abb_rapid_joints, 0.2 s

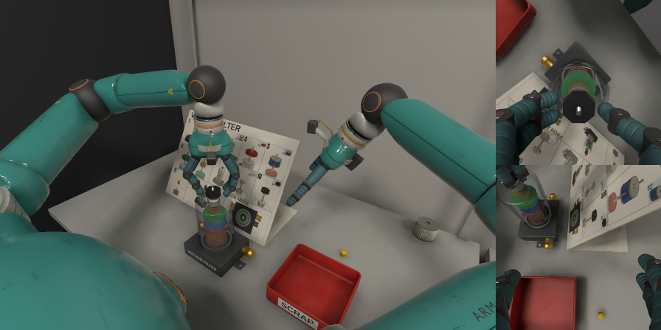R joints 107 71 -63 96 119 -78 54, 517 -122 220, 4 50 -87, 100 -5 1, 126, tips 0 -75 145, 12 74 146, -12 74 146. L joints 119 53 -66 108 -70 100 -150, 413 64 204, -1 1 -100, -58 82 1, 43, tips 0 30 145, 12 -29 147, -12 -29 146. Torso joints 427. Base. Camera 0 -261 563, 76 43 -50, 49 -87 0
T_ROB_R: MoveAbsJ [107.4,71.2,-63.0,96.0,119.1,-77.6,54.4], vmax, fine, tool0;
T_ROB_R: g_MoveTo 126.1;
T_ROB_R: Set_thumb [0.0,-74.7,145.1];
T_ROB_R: Set_index [11.5,74.3,146.4];
T_ROB_R: Set_middle [-11.5,74.1,146.3];
T_ROB_L: MoveAbsJ [118.9,52.9,-65.6,108.0,-70.2,99.7,-150.2], vmax, fine, tool0;
T_ROB_L: g_MoveTo 42.6;
T_ROB_L: Set_thumb [0.0,30.4,145.3];
T_ROB_L: Set_index [11.5,-29.4,146.5];
T_ROB_L: Set_middle [-11.5,-29.2,146.2];
Set_torso [426.7];
Set_base [0.0,0.0,0.0];

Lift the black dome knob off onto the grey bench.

T_ROB_R: g_MoveTo 125.9;
T_ROB_R: Set_thumb [0.0,-75.5,144.9];
T_ROB_R: Set_index [11.5,73.8,146.1];
T_ROB_R: Set_middle [-11.5,74.1,146.4];
T_ROB_L: MoveAbsJ [118.9,53.0,-65.6,108.1,-70.2,99.6,-150.1], vmax, fine, tool0;
T_ROB_L: g_MoveTo 38.6;
T_ROB_L: Set_thumb [0.0,26.4,145.3];
T_ROB_L: Set_index [11.5,-25.4,146.5];
T_ROB_L: Set_middle [-11.5,-26.2,146.1];
Set_base [0.0,-0.1,0.0];
